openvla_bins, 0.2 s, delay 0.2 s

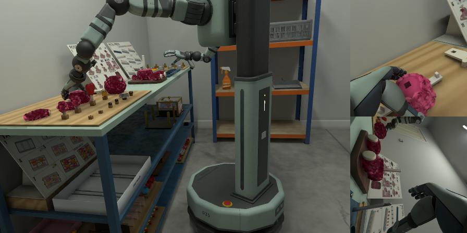R -43 -397 1805, -87 36 34, -48 -44 -76, 81, tips 13 -11 103, 18 89 104, 3 89 105, -11 90 102. L -433 -93 1163, 16 71 69, 98 -1 -21, 81, tips 13 19 98, 17 -97 99, 4 -97 101, -10 -98 97. Base. Camera 1026, -7 -96 -28

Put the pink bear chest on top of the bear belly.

128 128 128 128 128 128 255 128 128 128 128 128 128 128 128 128 128 128 128 128 128 128 128 128 128 255 128 129 128 127 129 129 128 128 128 128 128 128 128 128 128
